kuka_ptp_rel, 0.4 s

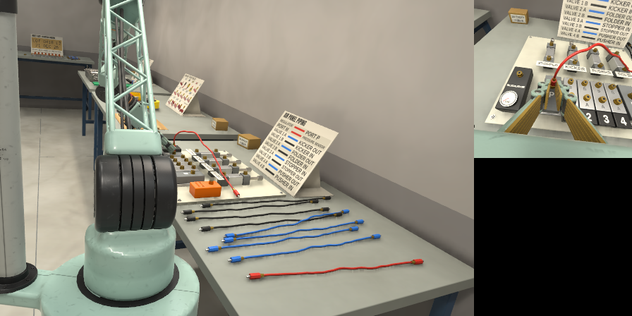R joints -22 48 93 -63 55 131, 921 102 85, 34 -65 -68, -89 -46 0, 13. Torso joints 19. Base. Camera -617 -176 534, 96 -1 -29, 3 -99 13

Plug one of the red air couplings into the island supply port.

PTP_REL {A1 -0.03, A2 -0.05, A3 -0.02, A4 0.05, A5 0.05, A6 -0.06}
GRIP(0.3)
